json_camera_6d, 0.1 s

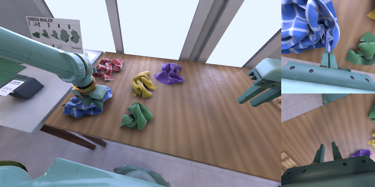R 329 22 287, 0 62 79, -95 -24 19, 24. L -188 54 433, 0 61 79, 98 16 -12, 3. Base. Head 12 52. Camera 452, 0 -62 -79
{"right": {"position": [0.329, 0.022, 0.287], "rotation": [-0.306, 0.749, -0.587, -0.952, -0.244, 0.186], "gripper": 0.024}, "left": {"position": [-0.188, 0.054, 0.433], "rotation": [0.199, -0.776, 0.599, 0.980, 0.157, -0.123], "gripper": 0.003}, "base": [0.000, 0.000, 0.000], "head": [0.208, 0.906]}

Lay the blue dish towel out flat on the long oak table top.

{"right": {"position": [0.329, 0.022, 0.287], "rotation": [-0.306, 0.750, -0.587, -0.952, -0.244, 0.185], "gripper": 0.024}, "left": {"position": [-0.190, 0.030, 0.410], "rotation": [0.200, -0.774, 0.601, 0.980, 0.160, -0.120], "gripper": 0.001}, "base": [0.000, 0.000, 0.000], "head": [0.210, 0.906]}
